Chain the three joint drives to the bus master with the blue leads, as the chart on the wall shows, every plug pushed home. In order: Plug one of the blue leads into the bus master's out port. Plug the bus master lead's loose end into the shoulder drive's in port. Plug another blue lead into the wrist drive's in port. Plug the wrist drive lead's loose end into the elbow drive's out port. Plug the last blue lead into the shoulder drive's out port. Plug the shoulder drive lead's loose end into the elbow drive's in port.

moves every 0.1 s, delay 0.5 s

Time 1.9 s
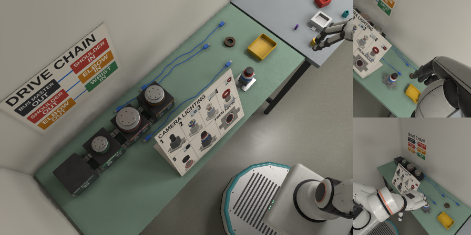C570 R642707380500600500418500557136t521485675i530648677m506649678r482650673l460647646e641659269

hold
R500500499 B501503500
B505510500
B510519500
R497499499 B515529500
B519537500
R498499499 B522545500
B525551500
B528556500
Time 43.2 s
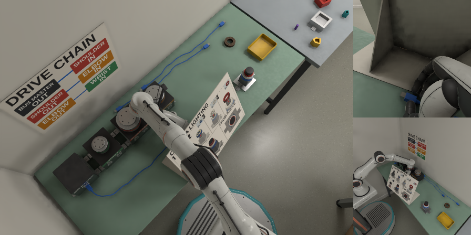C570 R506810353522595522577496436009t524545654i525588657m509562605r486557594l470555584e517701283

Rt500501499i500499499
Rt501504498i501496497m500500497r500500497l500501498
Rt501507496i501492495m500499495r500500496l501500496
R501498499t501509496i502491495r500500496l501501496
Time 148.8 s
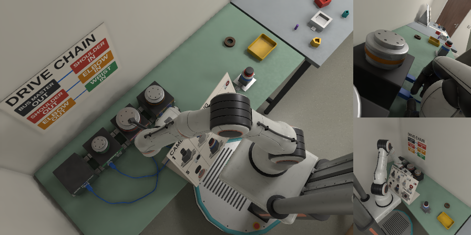C570 R488803356494597523570488570002t524550655i526584657m509562605r486557594l470555585e534662311

R491462483499505495500t500501500
R481463473500506494500
R471472464501506494500
R467483456502506494500t500494500i499505500
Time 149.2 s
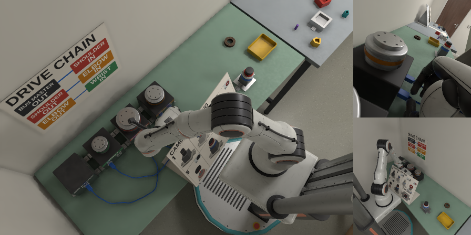C570 R488799355494597522570488571002t525549655i526584657m509562605r486557594l470555585e536660310

R468493451503506495500t499490500i498510500
R475500446505505496500i499509500
R483502443505505496500
R492503441505504497500i500501500
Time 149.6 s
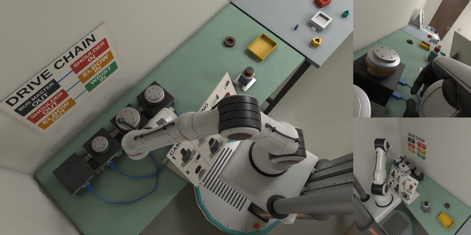C570 R480784345503597522574483565002t525550655i526584657m509562605r486557594l470555585e536660306

R500505441505504497500
R510507441505504497500
R518509443505503498500
R525511447505503498500
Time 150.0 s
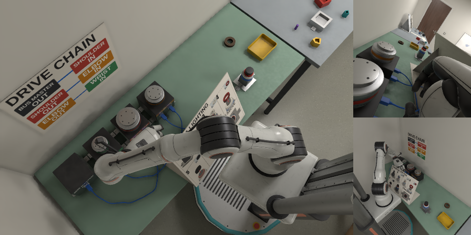C570 R469782322513595528577473557016t524541655i524593657m509562605r486557594l470555585e524673296

R531513452504503498500
R538514459504503498500
R546513466504502498500
R552513473503502498500
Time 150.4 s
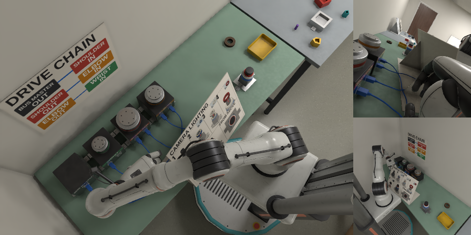C570 R472785298519592536579465550017t524540655i524593657m509562605r486557594l470555585e520683282

R555513481503503498500
R553514495503503498500
R550515510503503498500
R541513518502502498500
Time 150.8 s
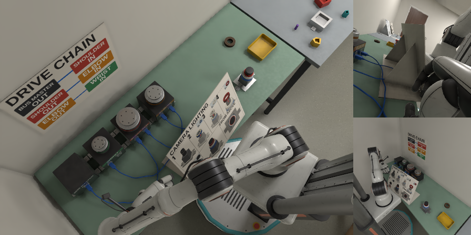C570 R487790280522588542579459544017t524540655i524593657m509562605r486557594l470555585e523686272

R529509519501502498500
R517505514
R507502508
hold
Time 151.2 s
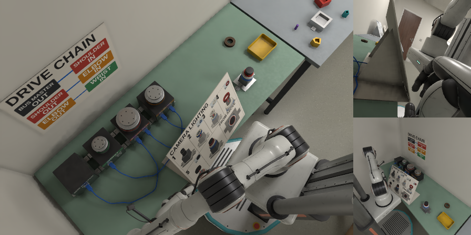C570 R509796277525585547580455540017t524540655i524593657m509562605r486557594l470555585e529681267

hold
hold
hold
hold
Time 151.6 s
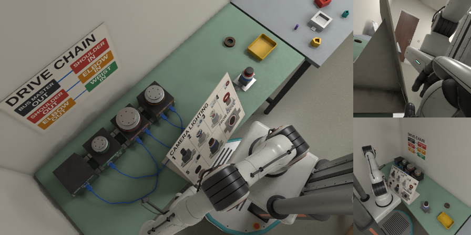C570 R518799282526584547580453538017t524540655i524593657m509562605r486557594l470555585e530679268

hold
R500500501
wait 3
R496499504
R492499507
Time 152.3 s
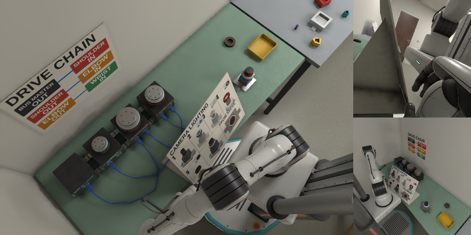C570 R518799283527584547580453538017t524540655i524593657m509562605r486557594l470555585e530679268

R491500508
R492500507
R492499507
R492499508
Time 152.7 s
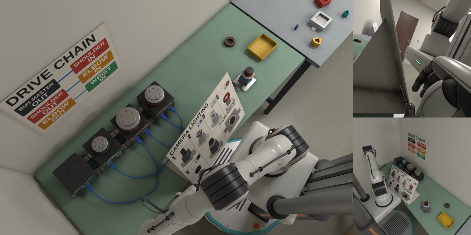C570 R517799283527584547580453538017t524540655i524593657m509562605r486557594l470555585e529679269

R491500510
R490501511
R489500511
R488500511
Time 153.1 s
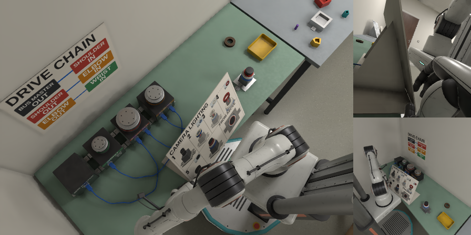C570 R513799286528584547580453538017t524540655i524594657m509562605r486557594l470555585e528680271

R488500510
R490500510
R492500509
R493500508
